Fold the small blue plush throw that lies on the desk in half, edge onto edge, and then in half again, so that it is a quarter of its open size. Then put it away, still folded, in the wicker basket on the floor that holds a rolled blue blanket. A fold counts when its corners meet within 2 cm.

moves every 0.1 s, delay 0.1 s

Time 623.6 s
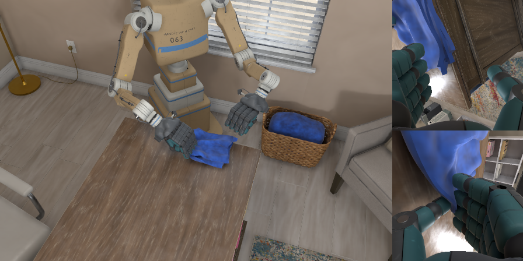C547 R495823522575556464552417479001t500475677i543502683m514502683r486502683l457502683e406815612 L556831560449569448548573549105t500567681i543436684m514436684r486436684l457436684e569812672

R510469505499500501500 L503493510494500506500
R511469505 L502493510494501506500
R511469506498501500500 L502494511494500506500
R512470507498502501500 L501494511494500506500
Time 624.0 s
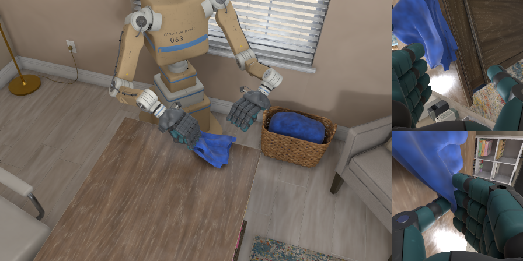C547 R500811523574556463552417480001t500475677i543502683m514502683r486502683l457502683e409811608 L557829564444559442541581542105t500567681i543436684m514436684r486436684l457436684e572817678

R513470508499502501500 L500494511493500506500
R514470508499502500500 L500494510493500506500
R514471509498502501500 L500495510493500507500
R514471509498502501500 L499495510492500507500
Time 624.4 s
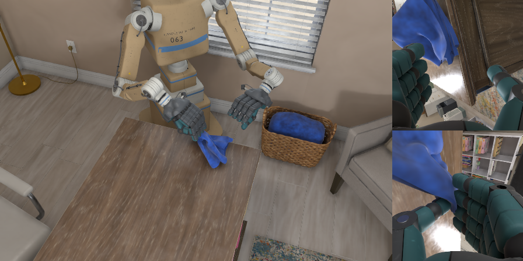C547 R505799526572556459553417480001t500475677i543502683m514502683r486502683l457502683e415808605 L557826568439548437533588534105t500567681i543436684m514436684r486436684l457436684e574822685

R514471508499502501500 L498495511492499507500
R514472509499502501500 L498495511493499507500
R514471509498502500500 L499495510493500507500
R513471509499502500500 L500495509493500507500
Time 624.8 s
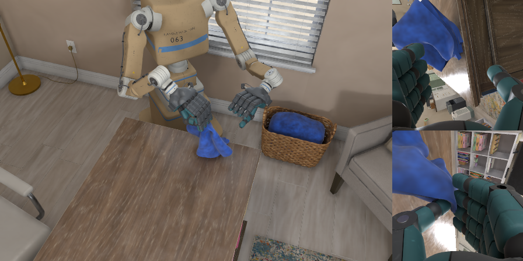C547 R512787529570556456553418480001t500475677i543502683m514502683r486502683l457502683e423804602 L557825572435534432523594525105t500567681i543436684m514436684r486436684l457436684e574827693

R512470508500502500500 L499496509493500507500
R512470508501502500500 L499496508493500506500
R512470509502501499500 L500496508493500506500
R511470508502501498500 L500496508494500506500
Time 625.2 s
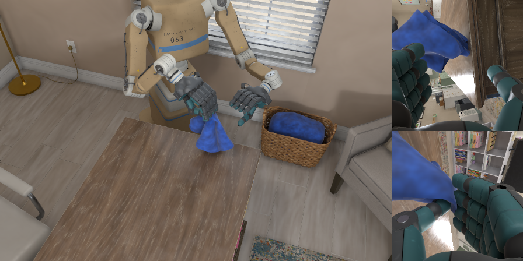C547 R517775532569556454552418478001t500475677i543502683m514502683r486502683l457502683e431797598 L557823575433520429514598514105t500567681i543436684m514436684r486436684l457436684e573831698

R510470508502501498500 L500497507494500506500
R510470508502501499500 L499497507494500506500
R510471508502501499500 L500497507494500506500
R509474507502500498500 L500497506494500505500
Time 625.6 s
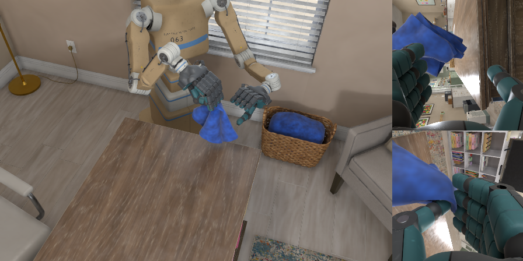C547 R522763535569556455550417475001t500475677i543502683m514502683r486502683l457502683e437789595 L557822577432507427505600506105t500567681i543436684m514436684r486436684l457436684e572833702

R507478506 L500498505495500504500
R504486504501501499500
hold
hold
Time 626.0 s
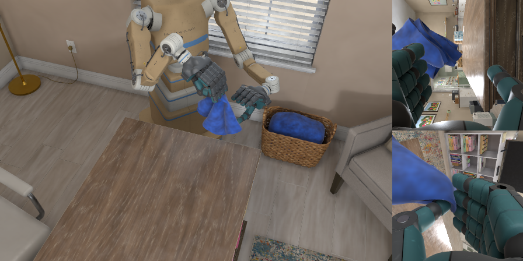C547 R525755537570556456549417472001t500475677i543502683m514502683r486502683l457502683e440785594 L557822579432500427500600500105t500567681i543436684m514436684r486436684l457436684e571834704

hold
hold
hold
R498498501 L499498501
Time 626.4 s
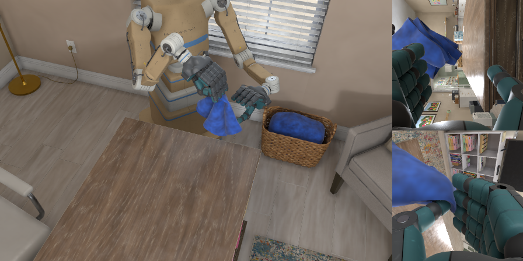C547 R525756537570556456549417473001t500475677i543502683m514502683r486502683l457502683e440785594 L557822579432500427500600500105t500567681i543436684m514436684r486436684l457436684e571834703

L498498501
hold
hold
hold
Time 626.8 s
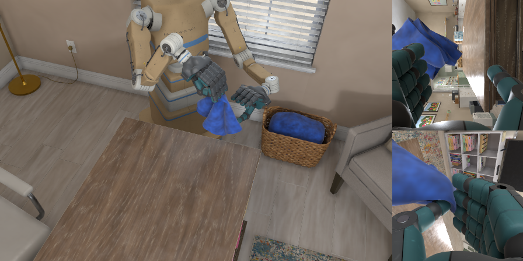C547 R525756537570556456549417473001t500475677i543502683m514502683r486502683l457502683e440785594 L557822579432500427500600500105t500567681i543436684m514436684r486436684l457436684e571834703

hold
hold
hold
hold
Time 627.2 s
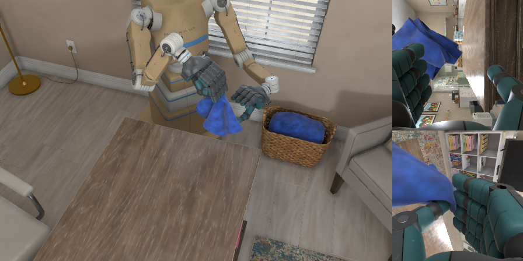C547 R525756536570556456549417473001t500475677i543502683m514502683r486502683l457502683e440785594 L557822579432500427500600500105t500567681i543436684m514436684r486436684l457436684e571834703

hold
hold
hold
hold
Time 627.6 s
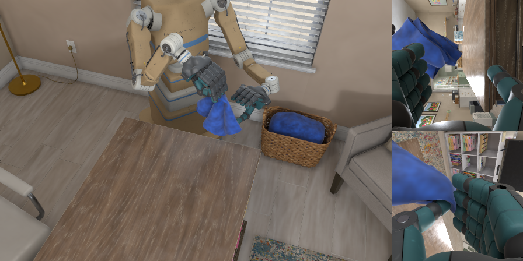C547 R525756537570556456549417473001t500475677i543502683m514502683r486502683l457502683e440785594 L557822579432500427500600500105t500567681i543436684m514436684r486436684l457436684e571834703

hold
hold
hold
hold
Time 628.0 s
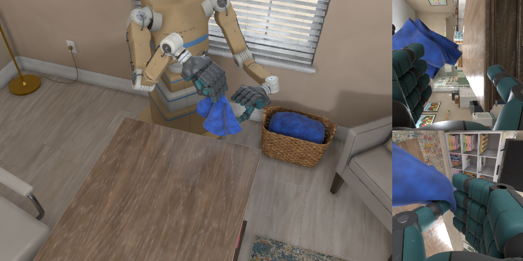C547 R525756537570556456549417473001t500475677i543502683m514502683r486502683l457502683e440785594 L557822579432500427500600500105t500567681i543436684m514436684r486436684l457436684e571834703

hold
hold
hold
hold
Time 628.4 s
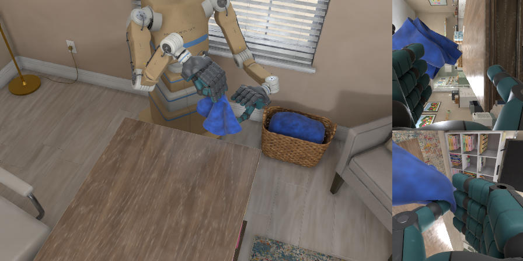C547 R525756537570556456549417473001t500475677i543502683m514502683r486502683l457502683e440785594 L557822579432500427500600500105t500567681i543436684m514436684r486436684l457436684e571834703

hold
hold
hold
hold
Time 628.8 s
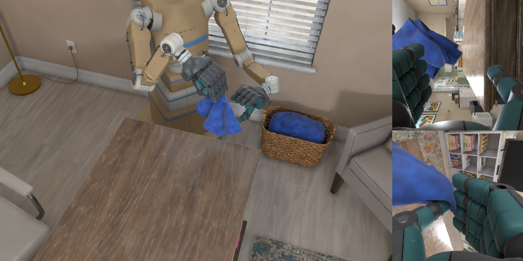C547 R525756537570556456549417473001t500475677i543502683m514502683r486502683l457502683e440785594 L557822579432500427500600500105t500567681i543436684m514436684r486436684l457436684e571834703

hold
hold
hold
hold
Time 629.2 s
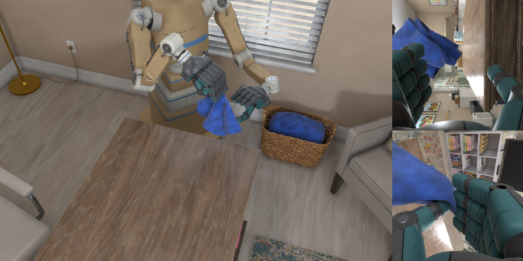C547 R525756537570556456549417473001t500475677i543502683m514502683r486502683l457502683e440785594 L557822579432500427500600500105t500567681i543436684m514436684r486436684l457436684e571834703

hold
hold
hold
hold
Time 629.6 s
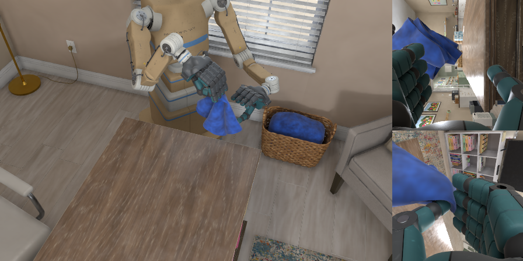C547 R525756537570556456549417473001t500475677i543502683m514502683r486502683l457502683e440785594 L557822579432500427500600500105t500567681i543436684m514436684r486436684l457436684e571834703

hold
hold
hold
hold
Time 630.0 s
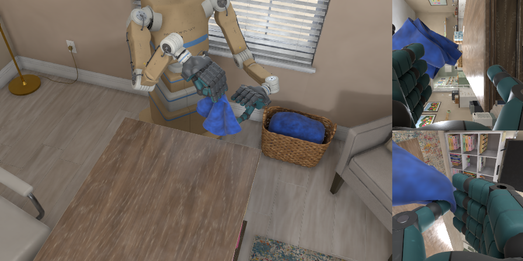C547 R525756537570556456549417473001t500475677i543502683m514502683r486502683l457502683e440785594 L557822579432500427500600500105t500567681i543436684m514436684r486436684l457436684e571834703

hold
hold
hold
hold
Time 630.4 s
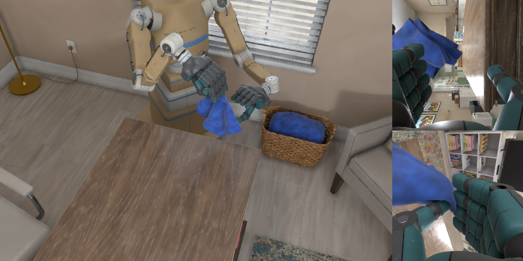C547 R525756537570556456549417473001t500475677i543502683m514502683r486502683l457502683e440785594 L557822579432500427500600500105t500567681i543436684m514436684r486436684l457436684e571834703

R501497501502503498500 L500497499500499500500t500499500i500502500m500502500r500502500l500502500
R502496499504506497500 L501496497500498500500t500493500i500508500m500508500r500508500l500508500
R503495499504507496500 L501495495500498500500t500489500i500512500m500512500r500512500l500512500
R503495499504508496500 L501495495500498500500i500512500m500512500r500512500l500512500
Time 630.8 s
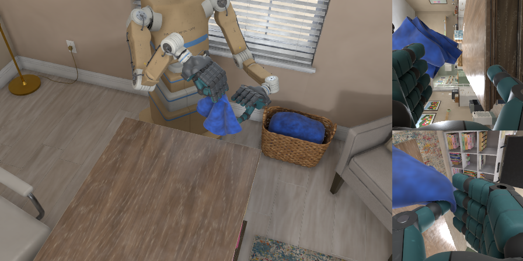C547 R525755536569555454544417467001t500475677i543502683m514502683r486502683l457502683e441785594 L557821577433500426500600500099t500565681i543440684m514440684r486440684l457440684e571834703

R503496499504508495500 L501495495499497500500t500490500i500505500m500505500r500505500l500505500
R504496499504507495500 L502496496499497500500t500496500i500504500m500504500r500504500l500504500
R503496498504507496500 L502496496500497500500t500496500
R503495498504508496500 L501495495500497500500t500499500i500501500m500501500r500501500l500501500
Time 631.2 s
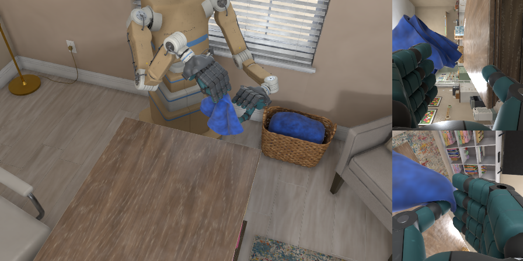C547 R527754535568554449534416457001t500475677i543502683m514502683r486502683l457502683e445785595 L558820575436500423500600500082t500556681i543448684m514448684r486448684l457448684e570834702

R503495499504508496500 L501495495500497500500t500492499i500503499m500503499r500503499l500503499
R504495499504507496500 L501496496t500500499i500501500m500501500r500501500l500501500
R503495499505507496500 L501496496500498500500t500494500i500503500m500503500r500503500l500503500
R503496499505508495500 L501496495500497500500t500501500i500499500m500499500r500499500l500499500
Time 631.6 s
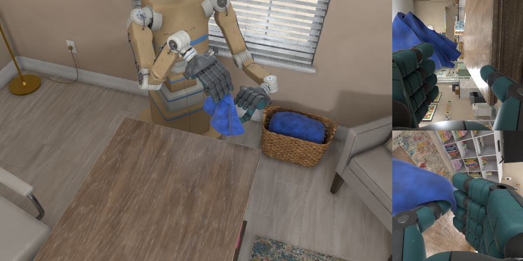C547 R529753533565553446524418448001t500475677i543502683m514502683r486502683l457502683e448784596 L559819572438500421500600500077t500553680i543450683m514450683r486450683l457450683e570834701

R503496499504508495500 L501495495500497500500
R503495498504508496500 L501495496500497500500t500501500i500499500m500499500r500499500l500499500
R503495498504507496500 L501495496500497500500
R503496499504507496500 L501496496500497500500
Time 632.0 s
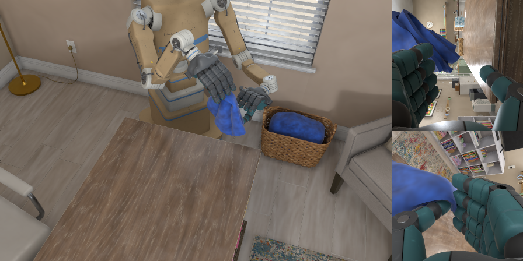C547 R530752532562553442512421441000t500475677i543502683m514502683r486502683l457502683e452784596 L560817570442500419500600500077t500553680i543450683m514450683r486450683l457450683e569834700

R503496499504508496500 L501496495
R503495499504507496500 L501496496499498500500
R502496500502504497500 L501496498
L500498500500499500500
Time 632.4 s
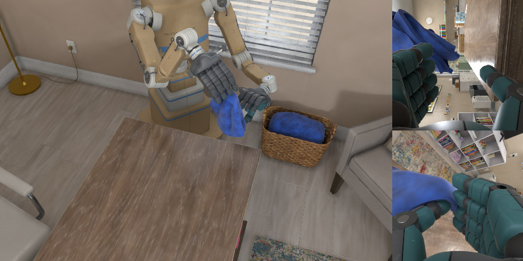C547 R532751531559553439502424435000t500476677i543502683m514502683r486502683l457502683e455783597 L560817567445499417499600500077t500553680i543450683m514450683r486450683l457450683e568833699

hold
hold
hold
hold
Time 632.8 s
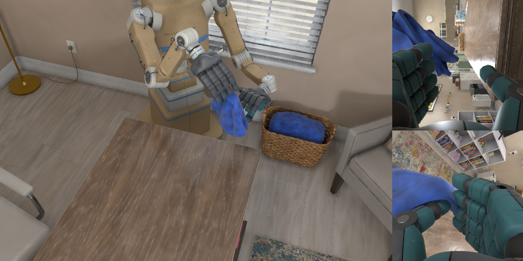C547 R532750531559553438501424435000t500476677i543502683m514502683r486502683l457502683e455783597 L560817567445500417499600500077t500553680i543450683m514450683r486450683l457450683e568833699

hold
hold
hold
hold
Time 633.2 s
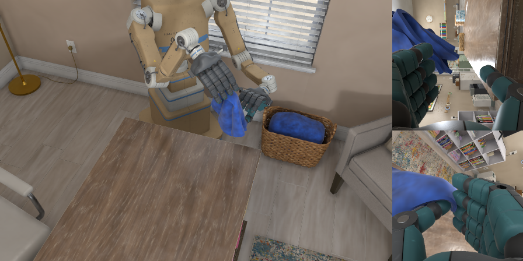C547 R532751531559553439501424435000t500476677i543502683m514502683r486502683l457502683e455783597 L560817567445500417499600500077t500553680i543450683m514450683r486450683l457450683e568833699

hold
hold
hold
hold
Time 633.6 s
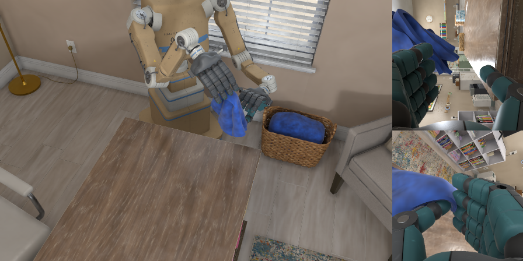C547 R532751531559553439501424435000t500476677i543502683m514502683r486502683l457502683e455783597 L560817567445500417499600500077t500553680i543450683m514450683r486450683l457450683e568833699

hold
hold
hold
hold
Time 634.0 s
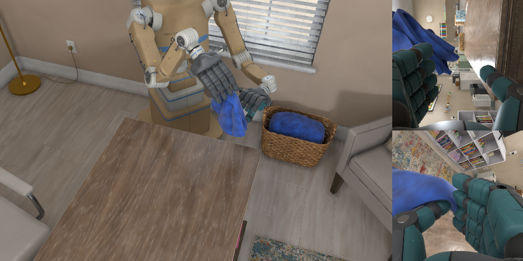C547 R532751531559553438501424435000t500476677i543502683m514502683r486502683l457502683e455783597 L560817567445500417499600500077t500553680i543450683m514450683r486450683l457450683e568833699

hold
hold
hold
hold
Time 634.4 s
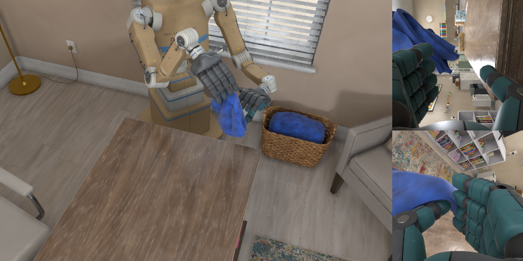C547 R532750531559553438501424435000t500476677i543502683m514502683r486502683l457502683e455783597 L560817567445500417499600500077t500553680i543450683m514450683r486450683l457450683e568833699

hold
hold
hold
hold
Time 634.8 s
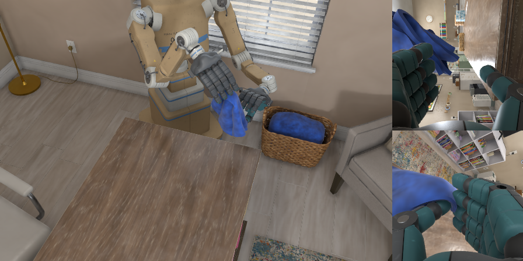C547 R532750531559553438501424435000t500476677i543502683m514502683r486502683l457502683e455783597 L560817567445500417499600500077t500553680i543450683m514450683r486450683l457450683e568833699

hold
hold
hold
hold
